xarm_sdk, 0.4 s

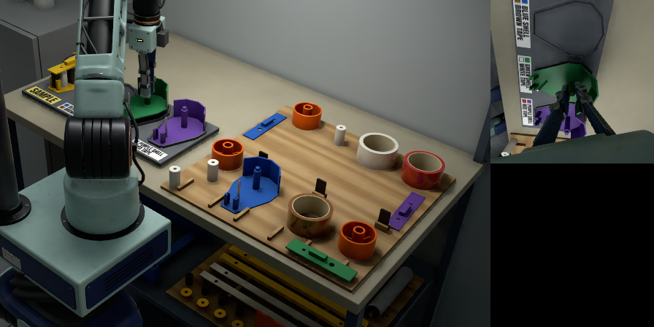R 502 349 83, -1 0 -100, 92 38 -1, 15. Base. Camera -630 -768 954, 67 47 -57, 61 -79 7
arm.set_servo_cartesian([501.6, 348.9, 83.1, -179.6, -0.3, 112.6])
arm.set_gripper_position(90)
base.move(0.0, 0.0, 0.0)

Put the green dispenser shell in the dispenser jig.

arm.set_servo_cartesian([502.4, 348.6, 78.9, -179.6, -0.2, 112.6])
arm.set_gripper_position(9)
base.move(-0.2, 0.3, 0.0)
